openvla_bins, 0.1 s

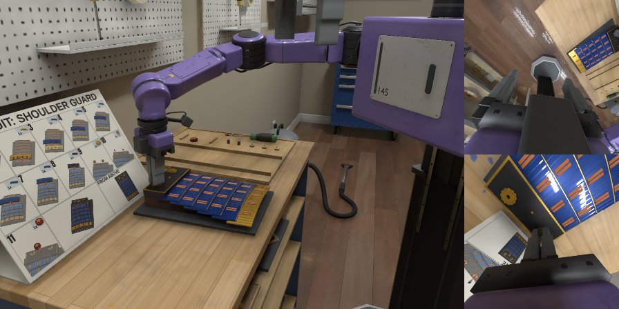R -185 58 912, -1 93 36, 71 26 -66, 8. L 95 -162 497, -1 93 36, -36 -34 87, 94. Base. Camera 462, 1 -93 -36

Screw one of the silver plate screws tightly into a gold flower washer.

128 128 128 128 129 128 62 128 128 128 128 128 128 255 128 128 128
